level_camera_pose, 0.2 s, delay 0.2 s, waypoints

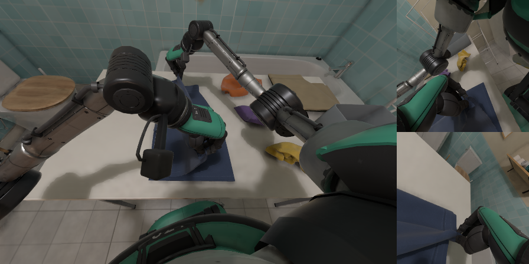R -75 374 566, 6 98 20, -95 -1 32, 0, tips 16 33 124, 21 48 125, 3 47 126, -12 48 122, -27 49 109. L 30 301 149, 0 100 -1, -97 0 -23, 0, tips 16 -42 124, 22 -56 126, 2 -52 127, -13 -47 122, -27 -49 110. Base. Head -20 49. Camera 468, 4 83 55, 100 -5 0
R481594392506598520405499532000t500500500i500500500m500500500r500500500l500500500 L507575287500600499403500477000t500500500i500500500m500500500r500500500l500500500 B500500500 E500500

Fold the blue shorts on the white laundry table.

R486599392506598520405499532000t505542477i497475487m502488493r500501500 L515587286500600498403500476000t506460475i498524488m503515492 B501500500 E497499
